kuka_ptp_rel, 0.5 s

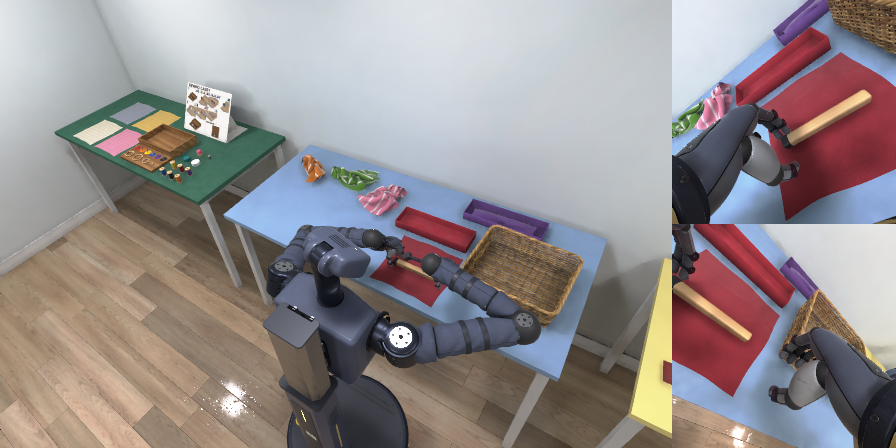R joints 98 55 -90 135 61 -89 79, 451 -181 127, 0 -8 -100, 100 0 0, 44, tips 14 17 124, 21 76 126, 4 76 125, -12 77 121, -27 79 109. L joints 67 28 -67 120 40 -100 78, 493 39 78, 0 -8 -100, -100 0 0, 44, tips 15 -17 124, 24 -76 125, 6 -76 125, -10 -40 66, -22 -39 60. Torso joints 580. Base. Camera -466 -513 1336, 55 48 -69, 58 -81 -10

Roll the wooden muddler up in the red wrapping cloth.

R: PTP_REL {A1 -0.02, A2 0.07, A3 0.00, A4 -0.01, A5 -0.01, A6 0.06, A7 -0.05}
R: GRIP(43.9)
L: PTP_REL {A1 0.01, A2 -0.06, A3 -0.02, A4 -0.05, A5 -0.01, A6 -0.02, A7 0.00}
L: GRIP(69.9)
L: SET_thumb({thumb_x -0.3, thumb_y 29.3, thumb_z -0.8})
L: SET_index({index_x -7.4, index_y -28.7, index_z -1.6})
L: SET_middle({middle_x -0.3, middle_y 33.2, middle_z -46.5})
